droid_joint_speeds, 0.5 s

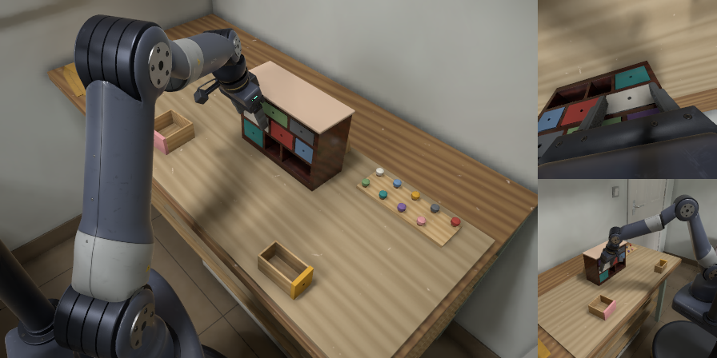R joints -43 38 72 -13 54 -142, 508 359 127, 34 6 -94, -18 98 0, 76. Torso joints 398. Base. Camera 116 -354 747, 37 59 -72, 85 -52 1

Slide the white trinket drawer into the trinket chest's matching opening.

[0.10, -0.20, 0.29, 0.15, 0.00, 0.20, 0.36, 0.000, 0.000, 0.000, 0.000]
